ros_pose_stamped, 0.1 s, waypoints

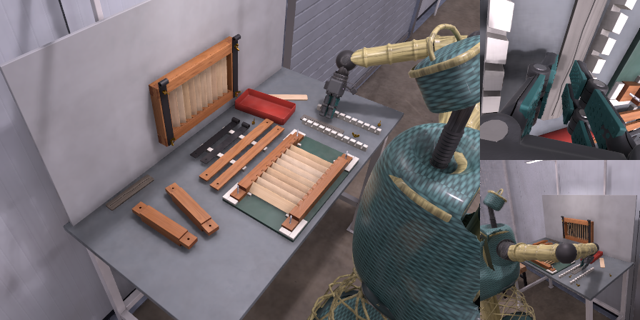R 601 -446 33, -4 48 -88, -8 87 48, 18. Base. Camera -73 884 1127, 48 -54 -69, -75 -66 0
pose: {position: {x: 0.6013, y: -0.4457, z: 0.0333}, orientation: {x: 0.046, y: -0.968, z: -0.247, w: 0.010}}
gripper: {position: 0.0180}
base: {forward: 0.0000, left: 0.0000, turn_left: 0.000}

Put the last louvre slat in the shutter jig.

pose: {position: {x: 0.6011, y: -0.4455, z: 0.0521}, orientation: {x: 0.047, y: -0.967, z: -0.248, w: 0.011}}
base: {forward: 0.0000, left: 0.0000, turn_left: -0.001}
